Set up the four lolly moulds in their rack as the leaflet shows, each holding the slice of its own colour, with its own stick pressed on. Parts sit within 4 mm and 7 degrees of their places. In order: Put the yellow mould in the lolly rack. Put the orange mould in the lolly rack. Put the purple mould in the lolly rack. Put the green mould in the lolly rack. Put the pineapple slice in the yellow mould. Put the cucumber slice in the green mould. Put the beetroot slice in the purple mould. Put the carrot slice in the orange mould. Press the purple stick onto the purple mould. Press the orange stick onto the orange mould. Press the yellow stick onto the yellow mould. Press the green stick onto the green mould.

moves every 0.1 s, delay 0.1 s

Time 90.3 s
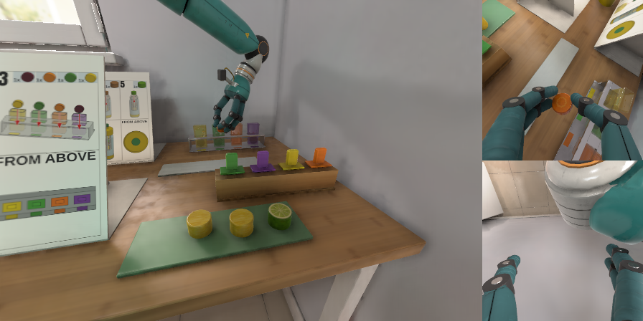C524 R552446173522597506478499598126t500425646i512574647m488574647e534410241 L481524376456587478433485573022t500520645i512485646m488478647e450447349 E552524

L507485521523482491500
L508490521523483490500
L511493524524483490500
L512495527524483490500
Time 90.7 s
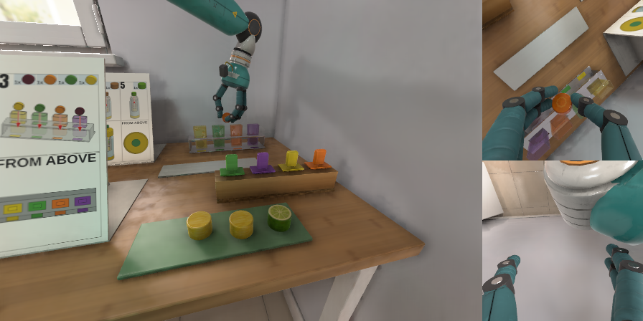C524 R552447173522597506478499598126t500425646i512574647m488574647e534410241 L484519386472596502414475545022t500520645i512485646m488478647e441443347 E552524

L512497529523484491500
L512498530521485491500
L511501526517488493500t500495499i500501500m500506499
L508504521513491495500
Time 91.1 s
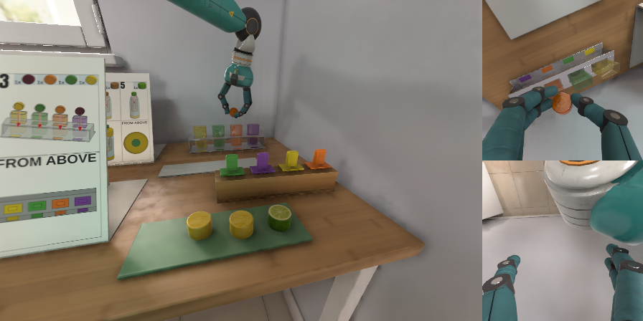C524 R551447173522597506478499598126t500425646i512574647m488574647e534410241 L490518399482594527404477515022t500520645i512485646m488478647e438443346 E552524

L504508512507495497500
L500509505
L499508501t500497499m500507498
L499507500
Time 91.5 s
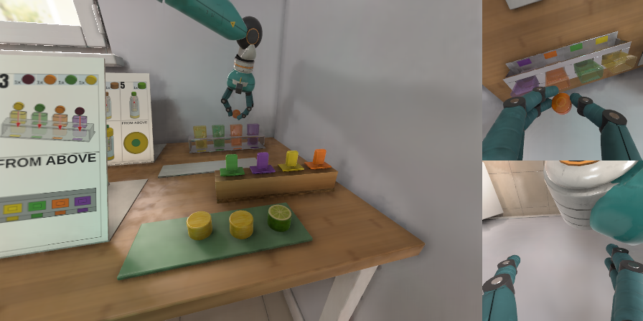C524 R551447173522597506478499598126t500425646i512574647m488574647e534410241 L491521403483592534402479507021t500520646i512486646m488478647e440444347 E552524

hold
hold
hold
L499503499500501498500
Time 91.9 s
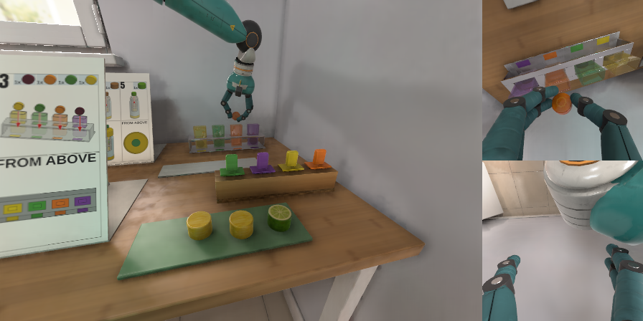C524 R551447173522597506478499598126t500425646i512574647m488574647e534410241 L491523403483592534402479507021t500520646i512486646m488478647e440444347 E552524

L499505499500501496500
L498507499499501495500
L499507499499502494500
L500509500
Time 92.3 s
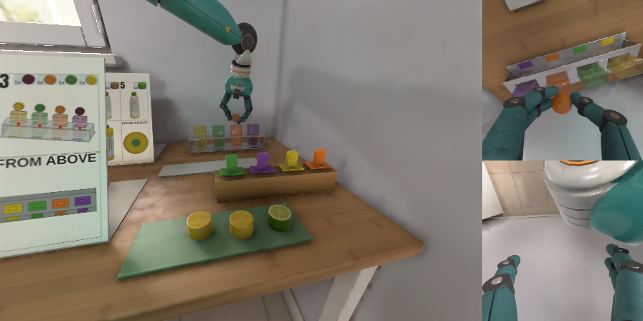C524 R551447173522597506478499598126t500425646i512574647m488574647e534410241 L491525403489593534402485509021t500520646i512486646m488478647e438445346 E552524

L500509501
L500506500499500500500
L499502500
hold
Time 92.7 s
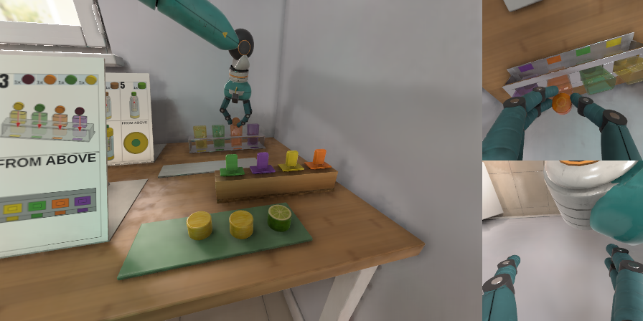C524 R551447173522597506478499598126t500425646i512574647m488574647e533410241 L491528403491594533401487510021t500520646i512486646m488478647e437446346 E552524

hold
L500501500t500497499m500505499
L500501501t500499500m500502500
Lt500501500i500499500m500499500
L500499499t500502500i500497500m500498500
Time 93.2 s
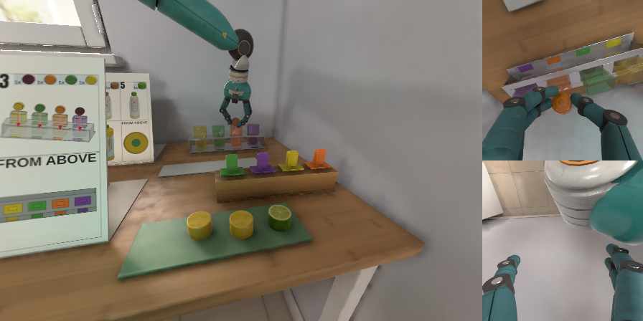C524 R551447173522597506478499598126t500425646i512574647m488574647e534410241 L490528403491594533401487510022t500520646i512486646m488478647e437446347 E552524

L500493496500501500500t500503500i500496500m500496500
L501486489499504500500t500504500i500495500m500495500
L503483471497511502500t500511500i500486501m500489500
L506484453495518503500i500487501m500493500
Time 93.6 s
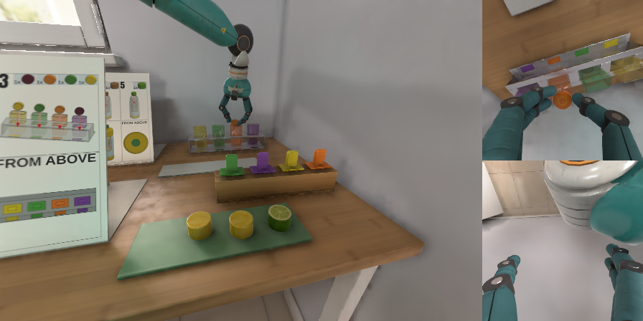C524 R551447173522597506478499598126t500425646i512574647m488574647e533410241 L491525401492594533402487513029t500524646i512482646m488474647e435445346 E552524

L508486445493524503500i500490501
L509490446492528503500i500495500
L510495448491529503500m500500499
L510498451491529504500
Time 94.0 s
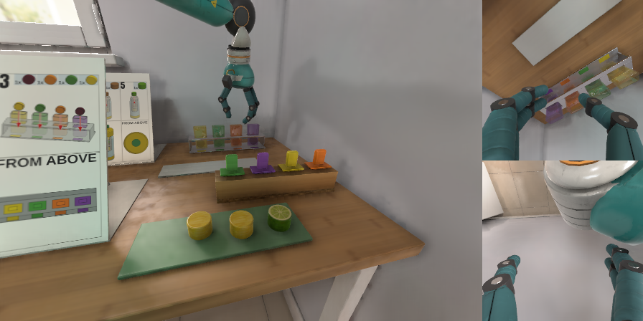C524 R551447173522597506478499598126t500425646i512574647m488574647e534410241 L494519380498596527412486545048t500533646i512470647m488468647e426443342 E552524

L512501453491529504500i500499500
L513502455492529503500e506496501
L512503452492529503500e509495502
L512502450492528503500e511496503
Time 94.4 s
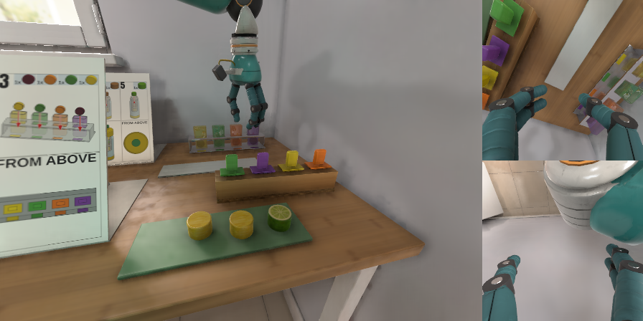C524 R551447173522597506478499598126t500425646i512574647m488574647e534410241 L499519359502599515440489579048t500533646i512469646m488468646e426442342 E552524

L512503448492526503500e516496504
L513502449493523503500
L511504460495516502500
L508508474497509501500
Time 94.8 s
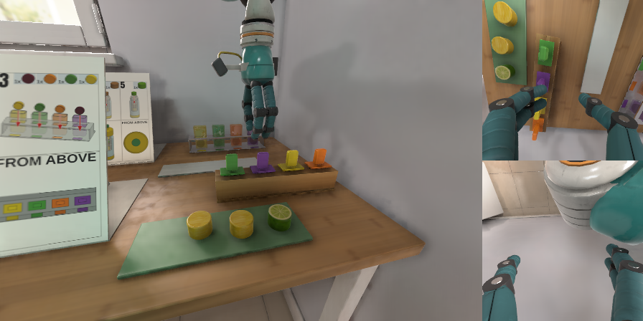C524 R552447173522597506478499598126t500425646i512574647m488574647e534410241 L504520337501600504475497597049t500533646i512468646m488468646e433440344 E552524

L505511487498504500500
L502511496
L501507501
hold
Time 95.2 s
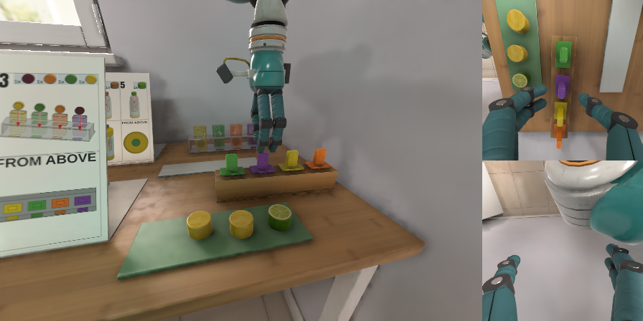C524 R551447173522597506478499598126t500425646i512574647m488574647e534410241 L507524330500600501484499599049t500533646i512468646m488468646e438440345 E552524

L500500500
hold
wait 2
L502506500t500494499i500505500m500504500
L503513499499501500500
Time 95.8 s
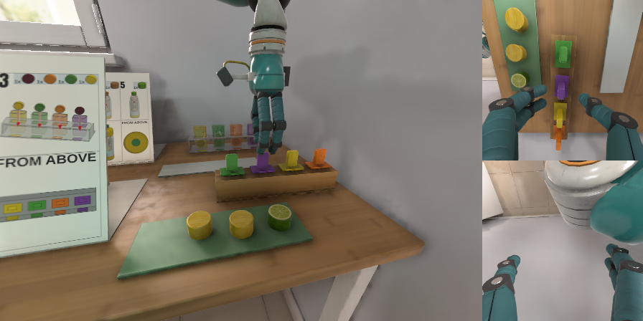C524 R551447173522597506478499598126t500425646i512574647m488574647e534410241 L507525330500600501483499599049t500533646i512468646m488468646e438441345 E552524

L503518499i500505500m500504500
L502520499t500497500i500503500m500504500
L501517499i500501500m500501500e510502502
L501512500t500495499i500504499m500503499
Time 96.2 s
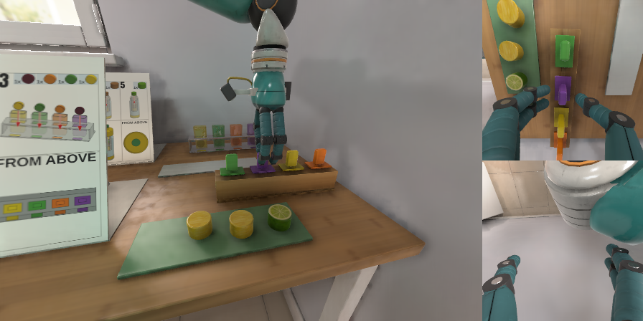C524 R551447173522597506478499598126t500425646i512574647m488574647e534410241 L508532329500600500484500599038t500528645i512474646m488472646e442443347 E552524

L501506500t500499500i500501500m500501500
Lt500496499i500504499m500504500
Lt500500501i500500501m500499501
Lt500502501i500499501m500500501
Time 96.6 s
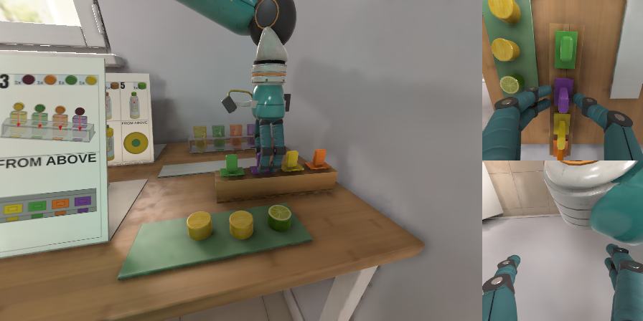C524 R551447173522597506478499598126t500425646i512574647m488574647e534411241 L508535329500600500484500599033t500525645i512476646m488474646e444443347 E552524

Lt500498501i500502501m500503501
L500501500t500489500i500512500m500512500
Lt500488500i500513500m500513500
L499501500t500497499i500503499m500503499
Lt500490496i500508497m500509497
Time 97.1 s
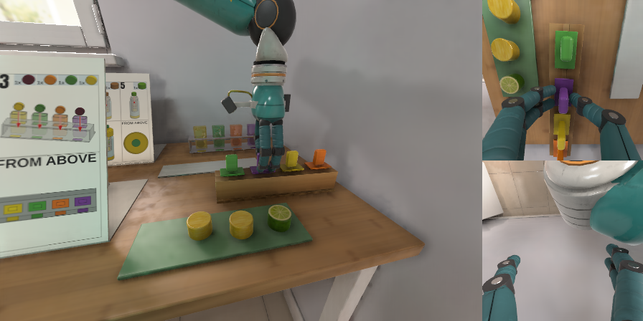C524 R551447173522597506478499598126t500425646i512574647m488574647e533410241 L508536329500600500484500599020t500519646i512482647m488481647e444443347 E552524

L500499500t500497499i500503499m500503499
L501497500t500490497i500509498m500509498
L501490500t500483493i500514495m500514495
L501482501t500479490i500517493m500517493
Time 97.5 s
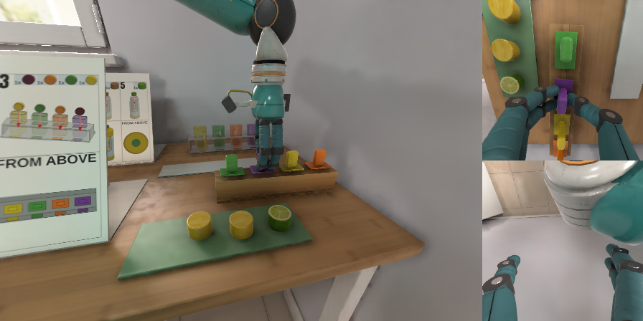C524 R551447173522597506478499598126t500425646i512574647m488574647e534410241 L508535329500600500484500599009t500513644i512488646m488487646e444443347 E552524

L501473501t500482491i500515494m500515494
L500467504t500484492i500514494m500514494
L500470522t500485493i500513495m500512495
L500477543500499501500t500487494i500512496
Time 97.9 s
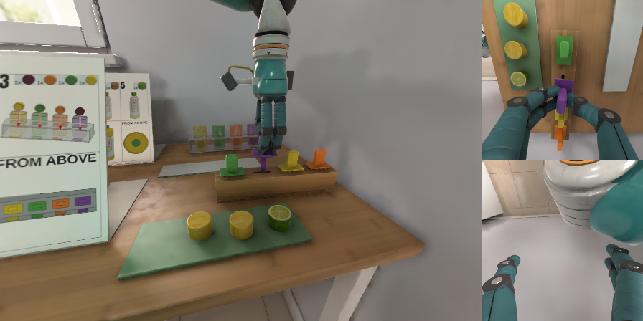C524 R551447173522597506478499598126t500425646i512574647m488574647e533410241 L508524330501600500484500599007t500511644i512488646m488488646e440440346 E552524

L500485556499499501500i500511496m500511496
L500489559498499500500t500488495m500510496
L500490560499499500500t500489495i500510495
L500490561500499500500i500510496m500509497e511498502
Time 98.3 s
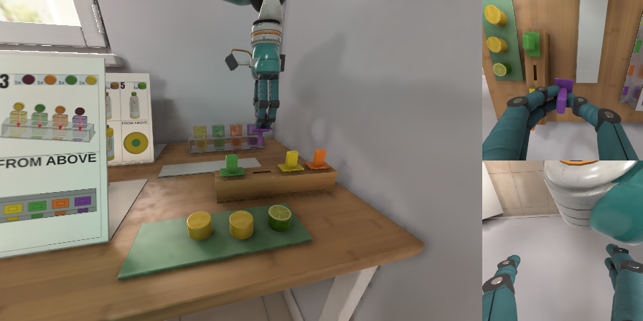C524 R551447173522597506478499598126t500425646i512574647m488574647e534410241 L508517351500600498483502599007t500512644i512488646m488487646e436441345 E552524

L501491561t500490496i500509497
L501491562501499500500
L500493563502499501500
L501493562t500491496i500508496m500508497
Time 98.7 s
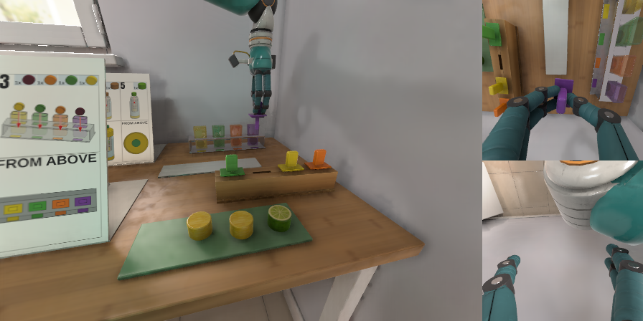C524 R551447173522597506478499598126t500425646i512574647m488574647e533410241 L508513378500600497482503598007t500512645i512488647m488487646e443441346 E552524

L500494558502500500500m500507497
L499496551502500500500t500492497i500507497
L499500538
L500503524502500500500t500491496
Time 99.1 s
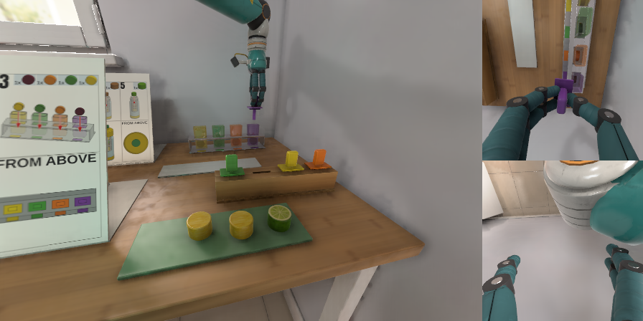C524 R551447173522597506478499598126t500425646i512574647m488574647e533410241 L508510400500600498481502598007t500512645i512488646m488487646e457445349 E552524

L500506512
L499508505
L499509501
L499507500
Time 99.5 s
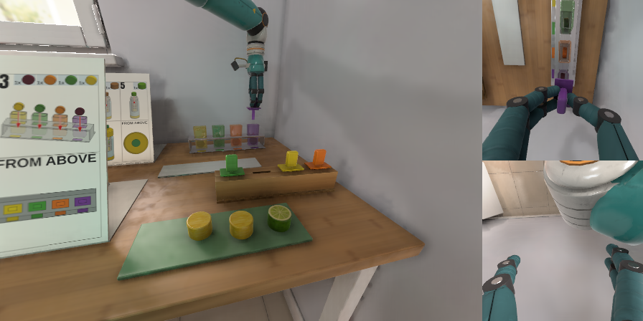C524 R551447173522597506478499598126t500425646i512574647m488574647e533410241 L508512409500600499481501598007t500512645i512488646m488487646e463449349 E552524

hold
L500501500
hold
hold
L501507500499498499500
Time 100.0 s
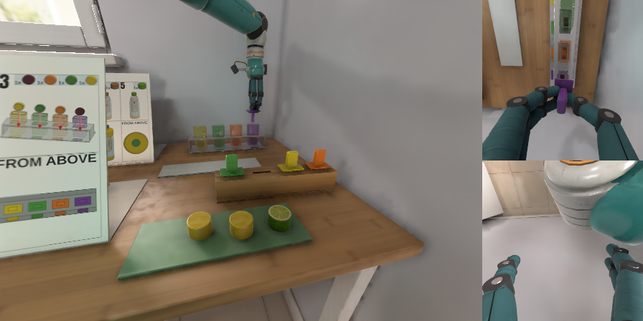C524 R551447173522597506478499598126t500425646i512574647m488574647e533410241 L508514409500600500481500598007t500512645i512488646m488487646e463450349 E552524

L501515500497497499500
L501522500497497499500
L501523500498497499500
L500519500
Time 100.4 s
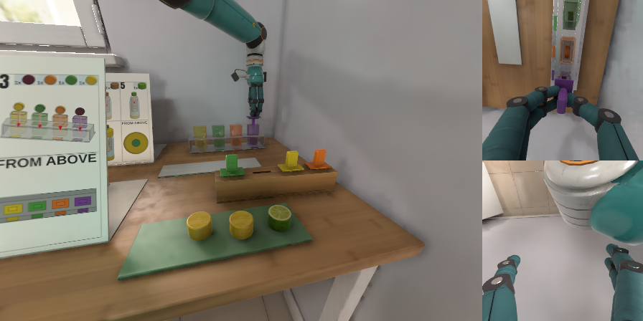C524 R551447173522597506478499598126t500425646i512574647m488574647e533411241 L508521409501600497477504597007t500512645i512488646m488487646e464453350 E552524

L499514500
L500511500
L500511499
L500507499
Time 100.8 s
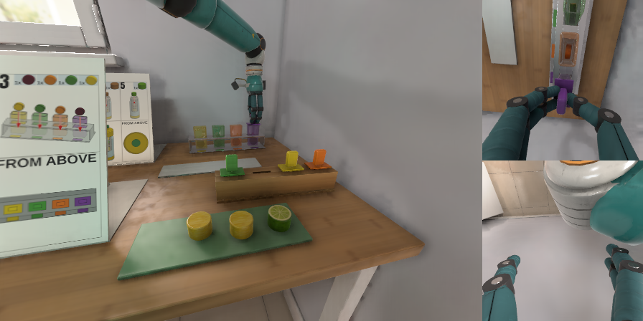C524 R551447172522597506478499598126t500425646i512574647m488574647e534411241 L508527409502600496476504597007t500512644i512488646m488487646e465456350 E552524

Lt500490496i500509497m500508497
L501499500t500488494i500510496m500510496
L501492500t500487494i500511496
L501492500
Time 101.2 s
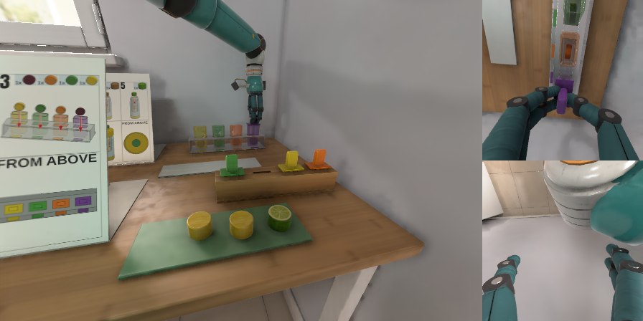C524 R552447173522597506478499598126t500425646i512574647m488574647e534411241 L508526409502600496477504597007t500512644i512489646m488488646e465456350 E552524

Lm500511496
L499499500
hold
hold
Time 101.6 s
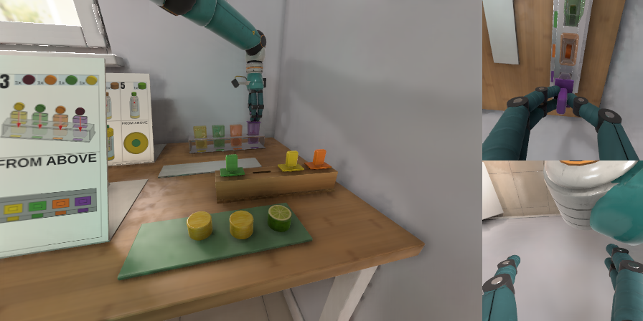C524 R551447173522597506478499598126t500425646i512574647m488574647e534410241 L508525409502600496477504597007t500512644i512489646m488488646e465456350 E552524

hold
L500503501498500501500t500488495i500510496m500510496
L500507502
L501506501498500501500
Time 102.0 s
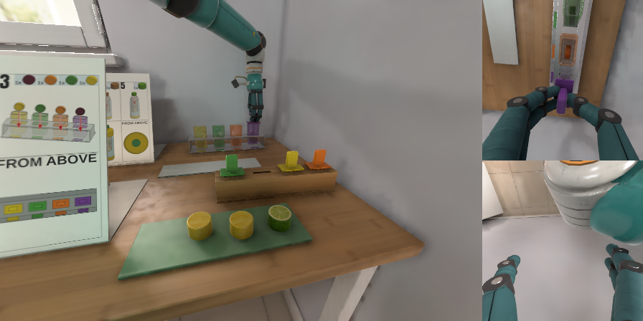C524 R551447173522597506478499598126t500425646i512574647m488574647e534410241 L508525409501600495476505597007t500512644i512489646m488488646e466456350 E552524

hold
L500500500
hold
Li500509496m500509497
Lt500489495m500508497
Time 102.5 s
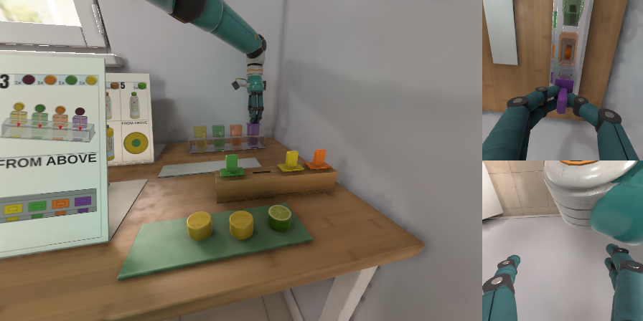C524 R551447173522597506478499598126t500425646i512574647m488574647e534410241 L508527409500600494476506597007t500512644i512489646m488488646e469459350 E552524

Lt500495498i500504498m500504498
L500501500t500501500i500500501m500500499
L499501500t500502500i500499500m500499500
L499500500t500503500i500497500m500497500
L499494501t500504500i500496499m500496500
L500485501t500509500i500490500m500491500
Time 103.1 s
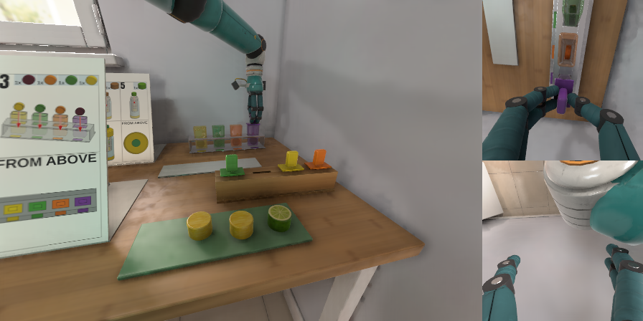C524 R551447173522597506478499598126t500425646i512574647m488574647e534410241 L508526409500600494476506597013t500515645i512486646m488485646e469459350 E552524

L501476498t500510500i500490500m500491500
L504469494t500508501e495478497
L512468482501501500500
L523473467i500498500
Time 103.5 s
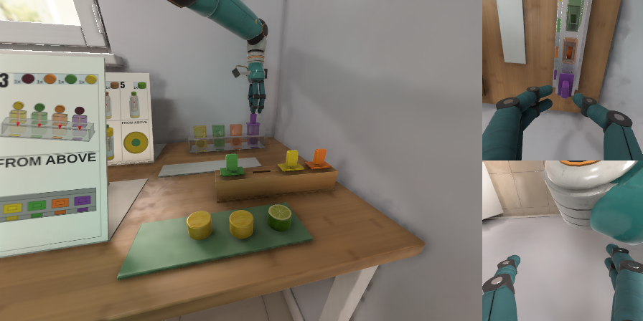C524 R552447173522597506478499598126t500425646i512574647m488574647e534410241 L508517408500600494476506597031t500524645i512477646m488477646e468453349 E552524

L530481455501501501500
L531490448
L527498445500502501500
L522503443500502500500
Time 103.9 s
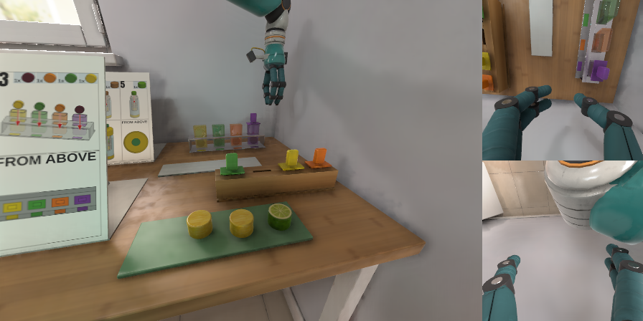C524 R552446173522597506478499598126t500425646i512574647m488574647e534410241 L522508388499600496478504597034t500526646i512475646m488476646e462442348 E552524

L519509443500502500500
L518513443501502500500e500493498
L518516444501502499500e505494498
L519515443501501499500e510494497
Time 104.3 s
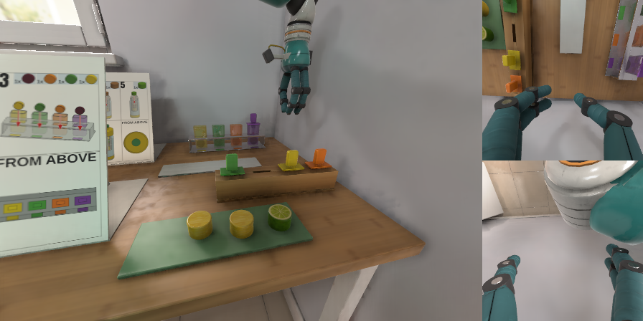C524 R551447172522597506478499598126t500425646i512574647m488574647e534411241 L530513363499600498481502598034t500526646i512475646m488476646e459439347 E552524

L518516446501501500500
L519514450
L516513459500501499500
L510514471
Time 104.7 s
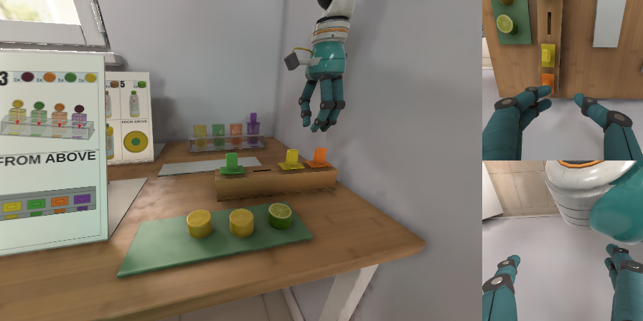C524 R552446173522597506478499598126t500425646i512574647m488574647e534410241 L537518343500600500482500598034t500526646i512475646m488476646e466437346 E552524

L506512484
L504511494
L502508499
hold
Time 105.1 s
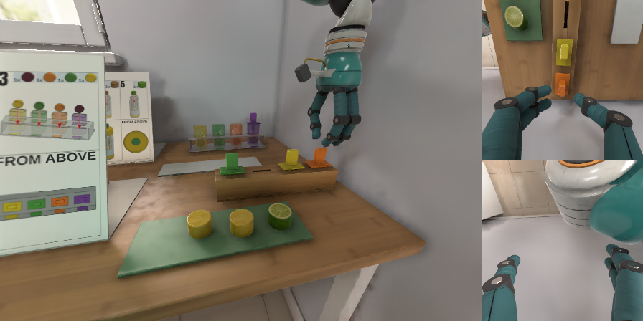C524 R552446173522597506478499598126t500425646i512574647m488574647e534410241 L541523335500600500483500599034t500526646i512475646m488476646e471438345 E552524

hold
L500501500
L499506499500501500500
L499512499
L500518499
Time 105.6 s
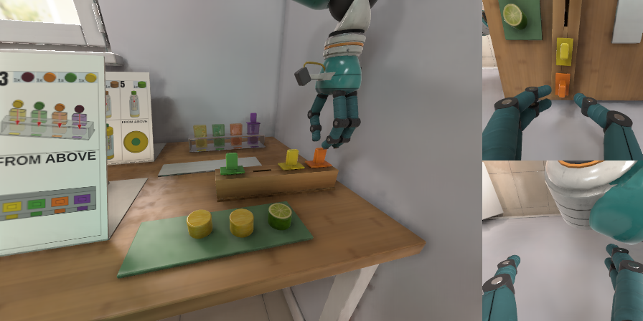C524 R552446173522597506478499598126t500425646i512574647m488574647e534410241 L541525335500600500483500599034t500526646i512475646m488476646e472439345 E552524

L500521499
L500518500
L500511500e504502500
L500505500
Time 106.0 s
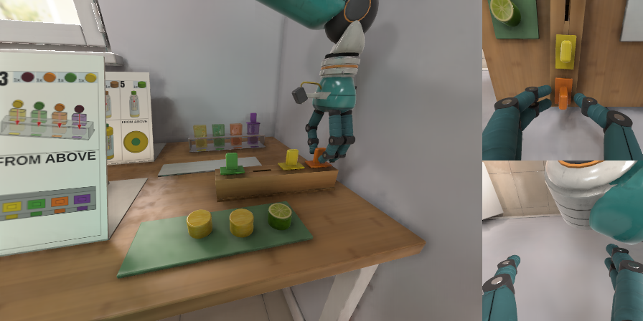C524 R552446173522597506478499598126t500425646i512574647m488574647e534410241 L540533335500600500484500599034t500526646i512475646m488476646e474442346 E552524

hold
hold
hold
hold
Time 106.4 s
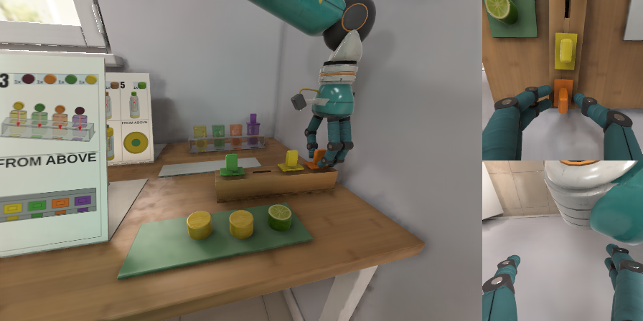C524 R551447173522597506478499598126t500425646i512574647m488574647e534410241 L540535335500600500484500599034t500526646i512475646m488476646e474443346 E552524

hold
L500500500t500491500i500508501m500507501
L500501500t500488500i500511500m500511500
Lt500488500i500512500m500511500
L500500500t500496499i500504499m500503499
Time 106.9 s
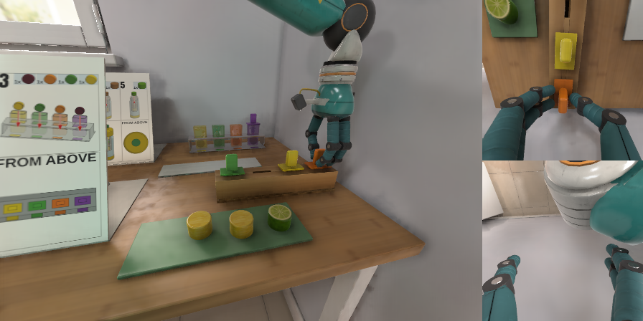C524 R551447173522597506478499598126t500425646i512574647m488574647e534410241 L540535335500600500484500599018t500517646i512483647m488483647e474443346 E552524

L500499500t500489495i500509497m500508497
L500497500t500497499i500502499m500501500
L500489500t500492497i500507498m500506498
L501480500t500485493i500512495m500512495
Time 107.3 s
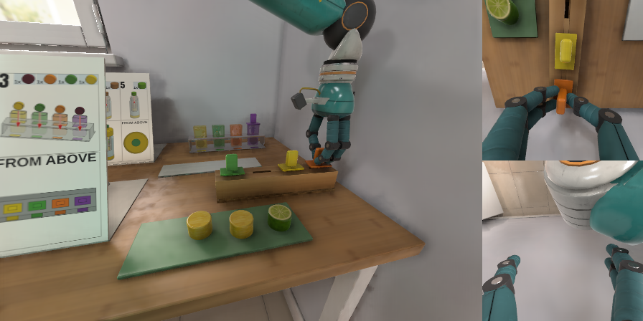C524 R551447173522597506478499598126t500425646i512574647m488574647e534410241 L540534335500600500484500599009t500513645i512487646m488486646e474443346 E552524

L500470500t500480490i500516493m500517493
L497464504t500481491i500515494m500515494
L484469520t500482491
L471478538t500483492i500514494m500514495
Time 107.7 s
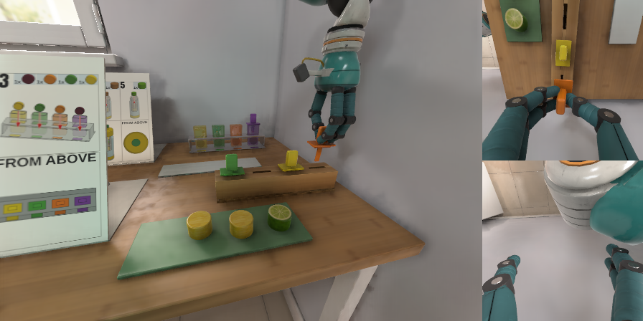C524 R551447173522597506478499598126t500425646i512574647m488574647e534410241 L539521336501600500484500599007t500511644i512488646m488487646e470438345 E552524

L464485548t500484493m500513495e459498503
L464488550t500485493i500513495e463500501
L465491551501499500500t500486493m500512495e468503500
L464495552t500487494i500512496e472506500
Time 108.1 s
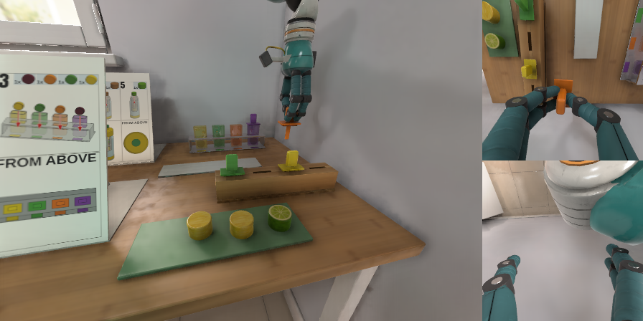C524 R552447173522597506478499598126t500425646i512574647m488574647e534410241 L525514356501600500484501599007t500511644i512488646m488487646e454437346 E552524

L464494554500499500500i500511496m500511496e477505500
L465495554t500488495m500510496e484505500
L466496554i500510496e490505500
L468497553501499501500t500489495
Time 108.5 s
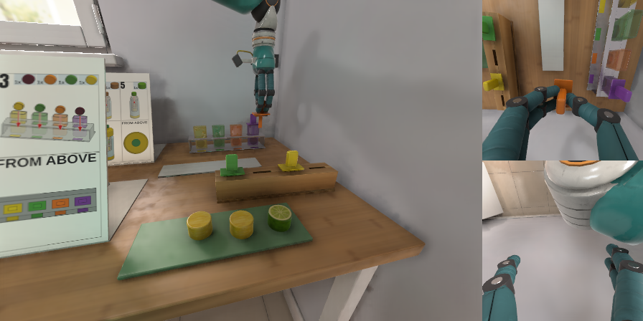C524 R552447173522597506478499598126t500425646i512574647m488574647e534410241 L509512379501600499482501598007t500511645i512488646m488487646e444439346 E552524

L468494553i500509496m500509496
L470494549t500490496m500508497
L475496541
L482499530
